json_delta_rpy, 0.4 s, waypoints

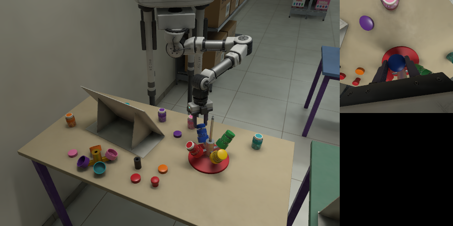R 644 74 135, 12 3 -99, -25 97 0, 45. Base. Camera 1608 -149 926, -80 6 -59, 9 100 -2

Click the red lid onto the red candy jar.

{"arm": {"position": {"x": -2.0, "y": 0.2, "z": 2.0}, "rotation": {"roll": -0.1, "pitch": 0.0, "yaw": -0.1}, "grip": 0.55}, "base": {"forward": 0.2, "left": 0.2, "turn_left": 0.0}}
